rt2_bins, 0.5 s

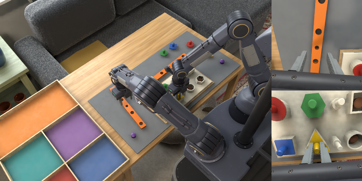R 355 45 65, 0 0 -100, 0 -100 0, 15. L 517 268 81, 0 -1 -100, -11 -99 1, 50. Base. Camera -159 672 1233, 48 -34 -81, -65 -75 -7

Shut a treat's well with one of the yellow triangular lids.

0 128 128 127 128 128 128 186 128 128 128 128 128 128 139 128 128 128
